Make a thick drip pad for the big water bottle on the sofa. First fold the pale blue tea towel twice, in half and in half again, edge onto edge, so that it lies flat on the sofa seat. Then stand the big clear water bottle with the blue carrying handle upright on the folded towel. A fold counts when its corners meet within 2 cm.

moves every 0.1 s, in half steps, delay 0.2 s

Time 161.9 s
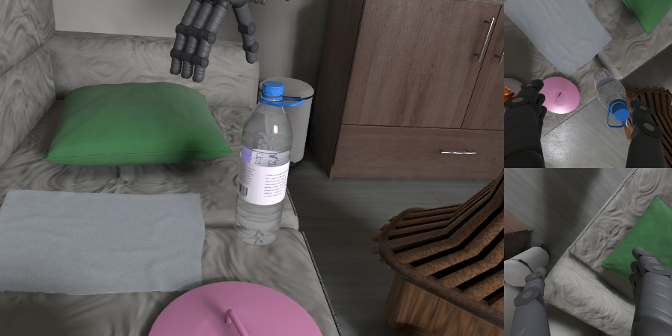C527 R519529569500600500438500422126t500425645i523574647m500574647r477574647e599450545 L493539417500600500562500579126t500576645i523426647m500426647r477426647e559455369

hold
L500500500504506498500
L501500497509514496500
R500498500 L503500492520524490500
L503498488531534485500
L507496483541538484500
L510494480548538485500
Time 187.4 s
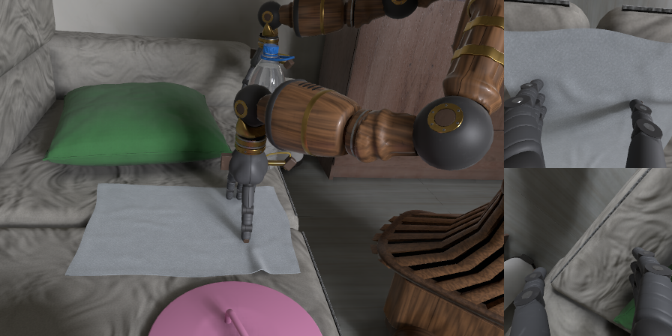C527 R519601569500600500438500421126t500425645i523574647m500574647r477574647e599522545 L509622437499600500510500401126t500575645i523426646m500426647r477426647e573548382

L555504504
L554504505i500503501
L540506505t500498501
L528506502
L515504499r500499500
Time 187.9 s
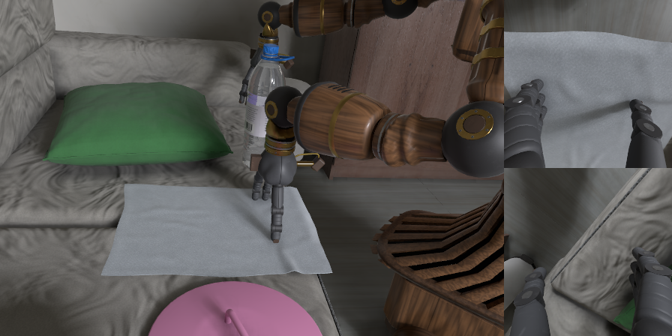C527 R519601569500600500438500421126t500425645i523574647m500574647r477574647e599522545 L523622439499600500510500401126t500575645i523426647m500426647r477426647e581548377

Lt500498501
hold
hold
Li500501501
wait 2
L504506500
Li500501500m500501500
hold
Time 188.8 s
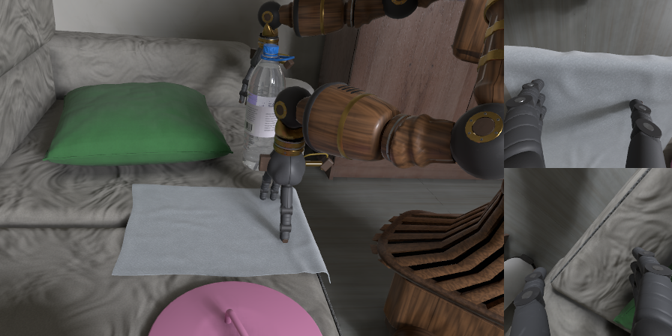C527 R519601569500600500438500421126t500425645i523574647m500574647r477574647e599522545 L526622439499600500510500401126t500575645i523426647m500426647r477425646e583548376

hold
L502494499
L502482499
L500466500t500499500i500500499
L500454500t500501500i500499500m500499500
L499458498t500502499
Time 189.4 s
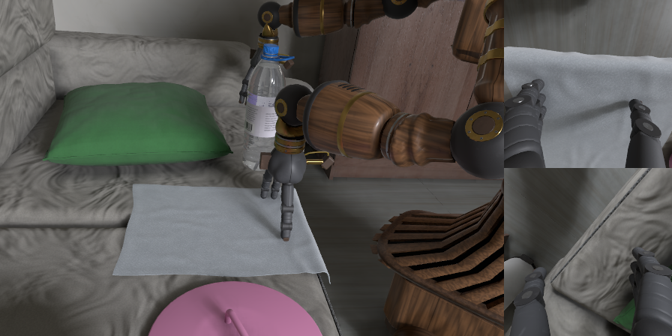C527 R519601569500600500438500421126t500425645i523574647m500574647r477574647e599522545 L527620439499600500510500401126t500574646i523427647m500427647r477425646e582547375

L500470500i500499500
L501484502
hold
hold
hold
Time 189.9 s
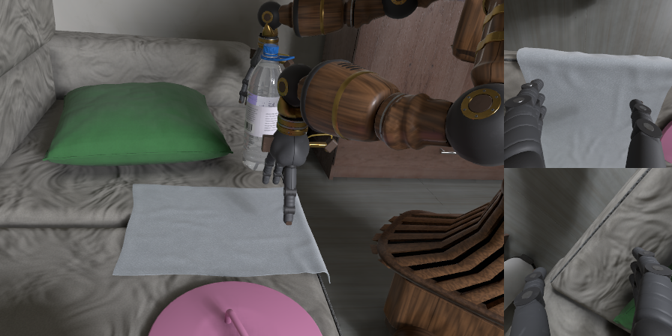C527 R519601569500600500438500421126t500425645i523574647m500574647r477574647e599522545 L527611439499600500510500401126t500576645i523426647m500425647r477425646e577540370

Li500498499r500499499
Li500491496r500491496
Li500483491r500483491
Li500485492r500481489
Li500483489r500481487
Li500486489r500486490
Li500490492r500492494
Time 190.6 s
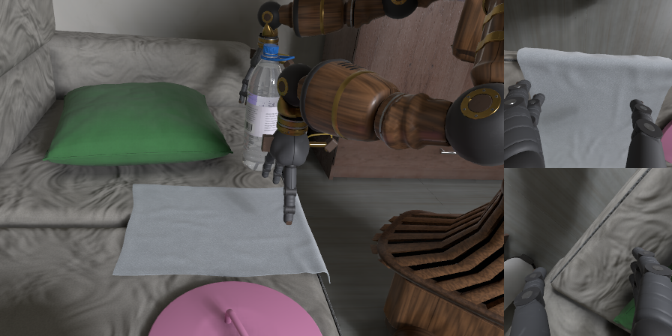C527 R519601569500600500438500421126t500425645i523574647m500574647r477574647e599522545 L527611439499600500510500401126t500576645i523410639m500425647r477408637e577540371

hold
hold
L504502500500504509500t500491500m500509500
L511504499499508521500t500488500m500513500
L515506504498512537500t500489500m500511500
